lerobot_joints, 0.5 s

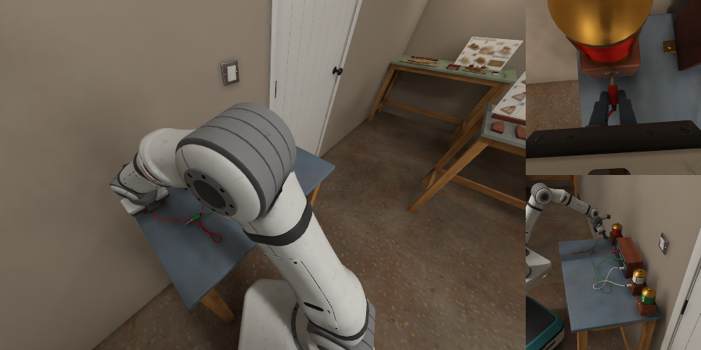R joints -67 26 101 -16 29 30, 333 560 58, 29 34 -89, 76 -65 0, 14. Torso joints 380. Base. Camera 5 156 565, 71 5 -70, 7 -100 0
{"j1.pos": -66.7, "j2.pos": 25.5, "j3.pos": 100.7, "j4.pos": -15.9, "j5.pos": 29.1, "j6.pos": 29.5, "grip.pos": 12, "t1.pos": 380.4, "forward.pos": 0.0, "left.pos": 0.0, "turn_left.pos": 0.0}

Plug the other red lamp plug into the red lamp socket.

{"j1.pos": -66.0, "j2.pos": 28.7, "j3.pos": 95.9, "j4.pos": -15.5, "j5.pos": 29.7, "j6.pos": 28.4, "grip.pos": 0, "t1.pos": 380.3, "forward.pos": -0.1, "left.pos": 0.0, "turn_left.pos": 0.0}
